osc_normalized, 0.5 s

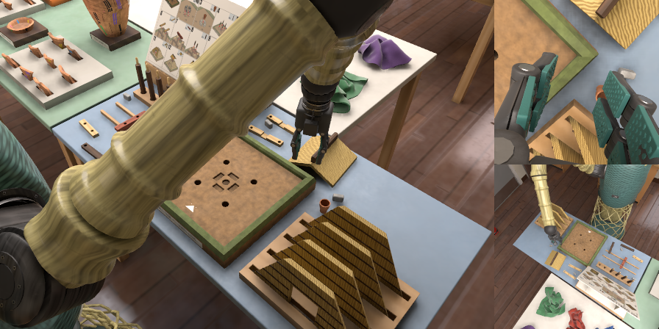R 703 -341 125, 0 0 -100, 27 -96 0, 48. Base. Camera -41 -617 877, 59 37 -72, 53 -85 0

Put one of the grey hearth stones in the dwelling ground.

[0.195, -0.509, -0.425, 0.004, 0.001, 0.093, 0.15, 0.000, 0.000, 0.000]
